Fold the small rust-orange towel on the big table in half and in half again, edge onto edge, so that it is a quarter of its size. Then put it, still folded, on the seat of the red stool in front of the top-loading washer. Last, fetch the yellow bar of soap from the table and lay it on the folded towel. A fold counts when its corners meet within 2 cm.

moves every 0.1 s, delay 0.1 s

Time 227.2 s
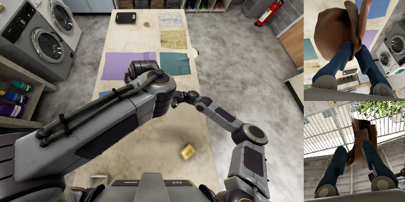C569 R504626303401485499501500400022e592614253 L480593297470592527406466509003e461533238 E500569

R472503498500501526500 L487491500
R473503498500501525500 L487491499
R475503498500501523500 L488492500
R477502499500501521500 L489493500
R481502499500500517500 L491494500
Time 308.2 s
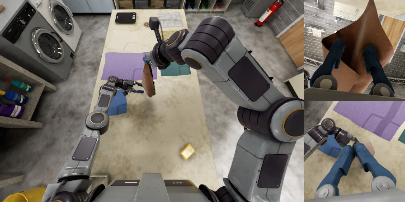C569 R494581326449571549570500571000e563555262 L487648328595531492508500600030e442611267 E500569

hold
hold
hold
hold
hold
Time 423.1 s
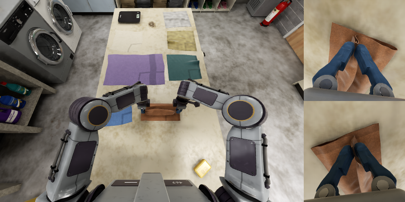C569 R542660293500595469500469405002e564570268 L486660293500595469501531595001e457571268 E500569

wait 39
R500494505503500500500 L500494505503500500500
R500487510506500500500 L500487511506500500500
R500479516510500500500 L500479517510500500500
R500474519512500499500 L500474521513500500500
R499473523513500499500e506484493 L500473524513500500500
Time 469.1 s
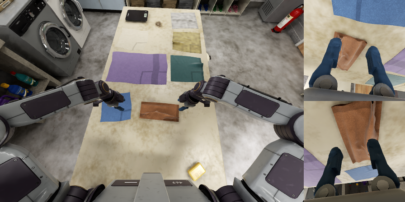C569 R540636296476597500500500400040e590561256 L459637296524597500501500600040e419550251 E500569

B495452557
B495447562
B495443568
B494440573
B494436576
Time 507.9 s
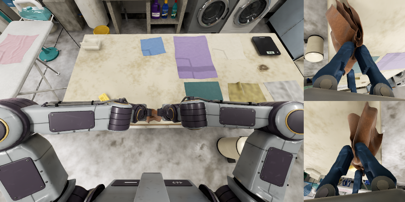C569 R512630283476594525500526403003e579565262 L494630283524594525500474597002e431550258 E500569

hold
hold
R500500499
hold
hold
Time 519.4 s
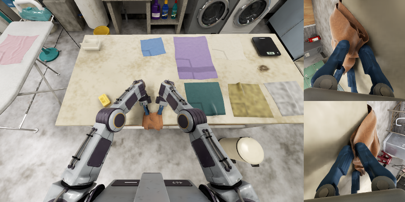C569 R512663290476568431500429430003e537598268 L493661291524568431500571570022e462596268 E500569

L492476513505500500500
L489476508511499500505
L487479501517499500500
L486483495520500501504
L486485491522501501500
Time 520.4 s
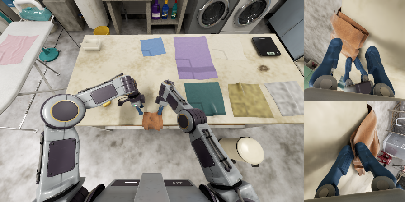C569 R512663290476568431500429430003e537598268 L484647291524591467500534594038e436565266 E500569

L493492494512500500500
L496495497507500500503
hold
hold
hold
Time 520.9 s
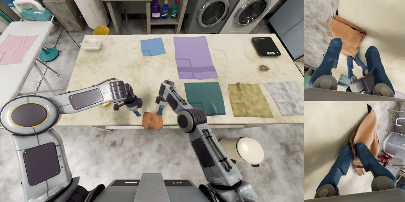C569 R512663290476568431500429430003e537598268 L482645289524595480499521598041e430562264 E500569

hold
hold
L497508491503500498531
L494516482506500496500
L490525471508500494500
L489529465510500493500
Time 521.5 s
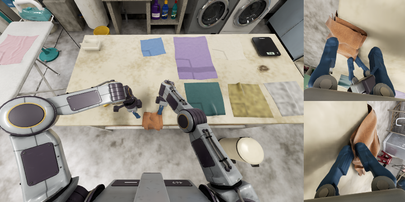C569 R512663290476568431500429430003e537598268 L480649285527595485500516599061e425563263 E500569

L489530464510500493500
L490528465510500493500
L491524470509500494500
L492520475507499495500
L495512484
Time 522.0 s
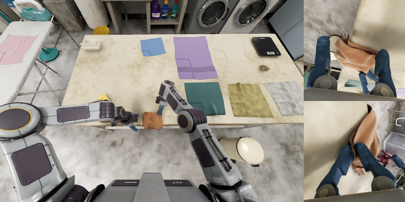C569 R512663290476568431500429430003e537598268 L477659272535594497501503600072e413569260 E500569

L497506492502500498500
hold
hold
hold
R500500500500500500511
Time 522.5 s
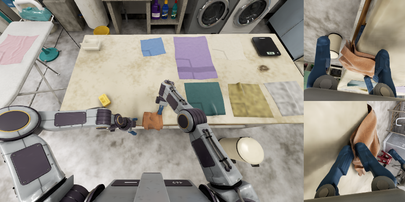C569 R512663290476568431500429430003e537598268 L475661269537593500501500600072e411571259 E500569

hold
hold
hold
hold
hold
R500499501500500500507
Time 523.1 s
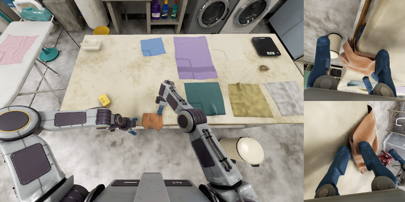C569 R512663290476568431500429430014e537598268 L475661269537593499501500600072e411571259 E500569

R502494504 L500495500
R503487509500500500509e505493502 L500489500500500500494
R506478515501500500500e508486504 L500481501
R508472518503500500506e511478505 L500476502501500500493
R509474515509501500500e518461506 L500477507503500501500
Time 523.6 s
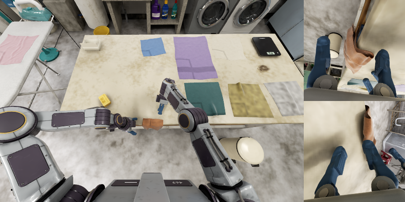C569 R513658293476569431500429429027e539594269 L475658269537593500501500600069e410568258 E500569

R510480508515501500506e524450505 L501481511504500502500
R510486501521501500500e534445502 L501487515505499503500
R511489496523499500504 L501490516505499503500
R510490494524499499500 L500492516506499503500
R510491494524499499505 L500492516506500503497
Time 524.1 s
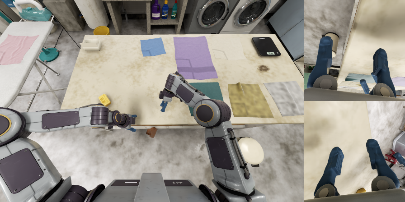C569 R517651295475583450499448415039e553575270 L475651274535594506500494600065e411563256 E500569

R509491495524499499500 L500493516506500504500
R509492495524499500505 L501493516506499504500
R508492495524500500500 L501493517506499503500
R509492495524500501505 L500493516506499503500
R508492495524500501500 L500493516506500503500
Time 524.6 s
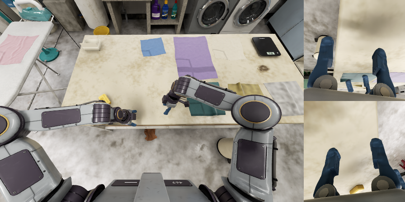C569 R521648293476596484499483401052e571565265 L476648282530594514500485599062e415560257 E500569

R509492495524500500505e531489485 L500492516506499503500
R508492495524500500500 L500492516506499503500
R508492495522500500503 L500493516506499503500
R507492495520500500500 L500494514506500503500e505498502
R506493496517500500500 L500495512505500503500
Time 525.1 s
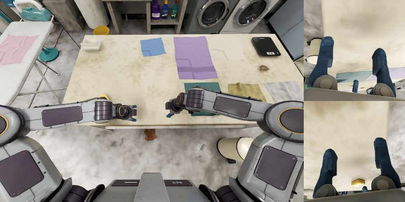C569 R524645291476596513500513401060e582561259 L476645288526594522499478597062e418557257 E500569

R504496497511500500500
R502498499506500500500 L500498504
hold
hold
hold
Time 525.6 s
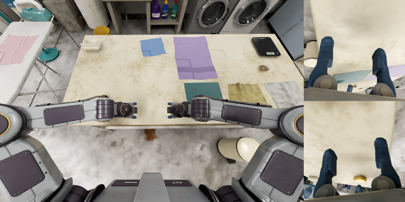C569 R526644290476594525500526403060e585560257 L476644290524594525500474597062e418557258 E500569

hold
B493500500
B481500500
R500501497 B466500500
B454499500
B444499499
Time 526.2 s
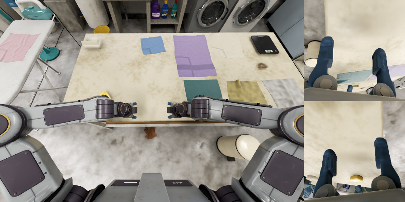C569 R526644290476594525500526403060e585560257 L476644290524594525500474597062e418558257 E500569

B438499499
B435500499
B436500500
B440500500
B447499500
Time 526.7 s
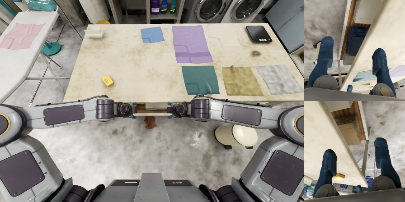C569 R526644290476594525500526403060e585560258 L476644290524594525500474597062e418557258 E500569

B458499499
B470499499
B485500500
hold
hold
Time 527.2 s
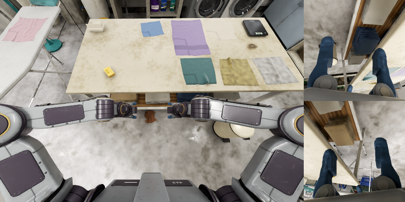C569 R526644290476594525500526403060e585560258 L476644290524594525500474597062e418557258 E500569

hold
hold
hold
hold
R501502500500500500490 L499502500500500500488
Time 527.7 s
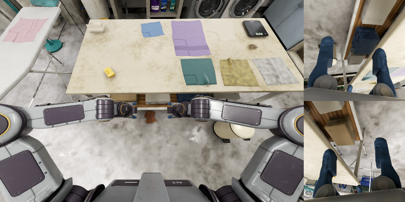C569 R526644290476594525500526403060e585560257 L476644290524594525500474597062e418558258 E500569

R506512495499500498500 L494512495499500502500
R512524491498501496500 L488524491498499504500
R519537486498501493500 L481537486498498507500
R524547482497502491500 L476546482497498509500
R528553480497502490500 L472552479497498510500
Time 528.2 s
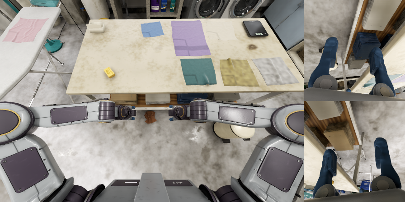C569 R531654286482596523500524403055e584564260 L470654286518596523500476597050e419562260 E500569

R529555478496502490500e497530512 L471555478496498510500
R530556478496502490500e499534511 L470556477496498510500
R529556477497502490500 L471556477496498510500
R526556475497502491500 L474556475497498509500e503541511
R522556472498501493500 L478555472498499507500e503545509
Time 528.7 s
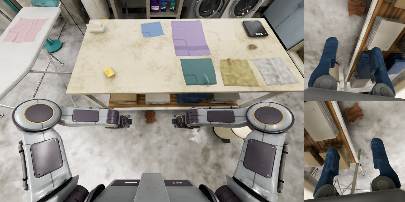C569 R542677277496598519500519402050e583578264 L459677277504598518500482598050e422575266 E500569

R516555467 L484555467499499504500
R512555464 L489554464
R509554462 L492554462
R507553461 L493553461
R506553461e497549492 L493553461
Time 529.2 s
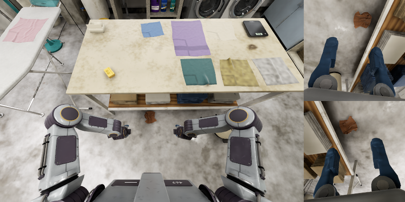C569 R548700263500598517500517402050e581597265 L454700263500598517500483598050e423595267 E500569

R506552462e497549489 L493552461
R506549464e496546487 L494549464
R506544468500500500500e495540487 L495544467
R505537473 L495537473
R504529478 L496530478
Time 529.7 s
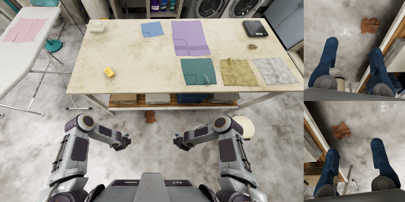C569 R550720249500598517500517402050e579615261 L451720249500598517500483598050e426614263 E500569

R502519486 L497519486
R501509493 L499509493
hold
R500500500
hold
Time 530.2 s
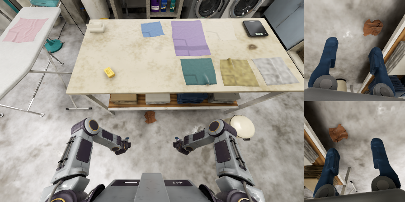C569 R551725246500598517500517402050e577619259 L451725245500598518500482598050e427618261 E500569

hold
R500501500 L500501500
R500503500e501504499 L500503500e498504499
R500507500e501508499 L500507500e498508499
R500512500e501512499 L500512500e498512499
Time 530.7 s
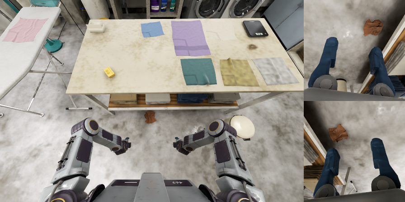C569 R551725246500598517500517402050e578619259 L451725245500598518500482598050e426619261 E500569

R500516500e500517500 L500516500e499516500
R500521500e500521500 L500521500e500521500
R500525500e500525500 L500525500e500525500
R500529500e499528499 L500529500e501528499
R500532500e498530499 L500532500e502530499
